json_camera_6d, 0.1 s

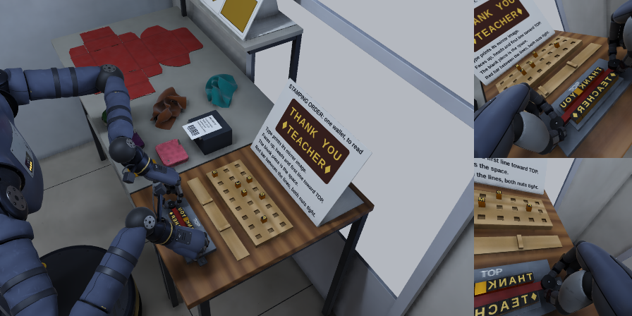R -112 245 1172, 5 49 87, 99 9 -11, 8, tips 11 30 123, 16 61 125, 7 45 62, -10 43 56, -22 42 51. L -197 135 1274, 7 83 55, -99 13 -8, 7, tips 20 -32 124, 15 -63 125, 7 -45 62, -10 -43 56, -22 -42 51. Camera 1061, 0 -68 -73
{"right": {"position": [-0.112, 0.245, 1.172], "rotation": [0.136, -0.864, 0.485, 0.989, 0.093, -0.112], "gripper": 0.008, "thumb": [0.011, 0.030, 0.123], "index": [0.016, 0.061, 0.125], "middle": [0.007, 0.045, 0.062], "ring": [-0.010, 0.043, 0.056], "little": [-0.022, 0.042, 0.051]}, "left": {"position": [-0.197, 0.135, 1.274], "rotation": [0.143, 0.536, -0.832, -0.987, 0.134, -0.084], "gripper": 0.007, "thumb": [0.020, -0.032, 0.124], "index": [0.015, -0.063, 0.125], "middle": [0.007, -0.045, 0.062], "ring": [-0.010, -0.043, 0.056], "little": [-0.022, -0.042, 0.051]}}

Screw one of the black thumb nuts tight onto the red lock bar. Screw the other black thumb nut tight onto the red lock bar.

{"right": {"position": [-0.110, 0.242, 1.174], "rotation": [0.165, -0.866, 0.471, 0.984, 0.112, -0.140], "gripper": 0.000, "thumb": [0.026, 0.064, 0.107], "index": [0.022, 0.031, 0.110], "middle": [0.007, 0.045, 0.062], "ring": [-0.011, 0.043, 0.055], "little": [-0.022, 0.042, 0.051]}, "left": {"position": [-0.197, 0.134, 1.273], "rotation": [0.113, 0.535, -0.837, -0.992, 0.110, -0.064], "gripper": 0.000, "thumb": [0.014, -0.064, 0.110], "index": [0.021, -0.030, 0.109], "middle": [0.007, -0.045, 0.062], "ring": [-0.011, -0.043, 0.056], "little": [-0.022, -0.042, 0.051]}}
